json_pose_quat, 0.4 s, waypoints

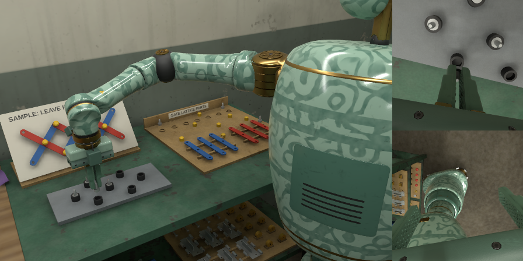R 343 -201 332, 0 0 -100, 0 -100 0, 110. L -264 585 78, 0 0 -100, 93 -38 0, 7. Base. Camera -804 -140 628, 74 53 -42, 57 -82 -3
{"right": {"position": [0.343, -0.201, 0.332], "rotation": [0.000, -1.000, 0.000, 0.001], "gripper": 0.110}, "left": {"position": [-0.264, 0.585, 0.078], "rotation": [0.002, 0.829, 0.559, 0.001], "gripper": 0.007}, "base": [0.000, 0.000, 0.000]}

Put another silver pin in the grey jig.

{"right": {"position": [0.344, -0.201, 0.332]}, "left": {"position": [-0.265, 0.585, 0.058], "rotation": [0.000, 0.829, 0.559, -0.001], "gripper": 0.006}}
